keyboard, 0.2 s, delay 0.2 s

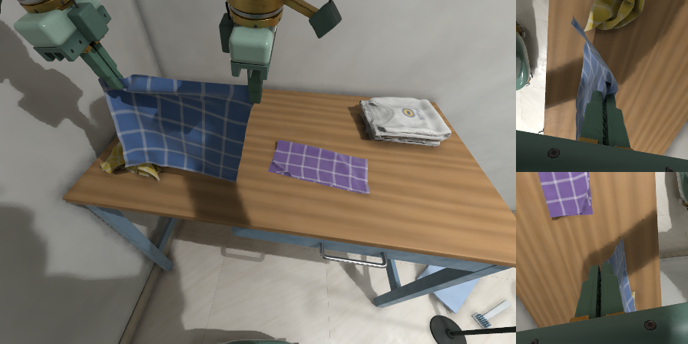R -4 191 336, -2 98 21, -15 21 -97, 2. L -262 186 375, 10 98 19, 15 -21 97, 2. Base. Head 0 50. Camera 1285, 0 77 64, 100 0 0

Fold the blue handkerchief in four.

R> a2 r3 w2 x2 L> f12 w2 k1 l3 x2
